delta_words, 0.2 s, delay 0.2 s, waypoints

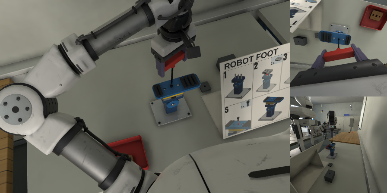R 41 499 394, 0 100 0, -77 0 -63, 75. Base. Camera 785, -7 86 50, 100 8 0

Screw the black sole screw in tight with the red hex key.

R up 2 ccw 51 close 10 B500500500
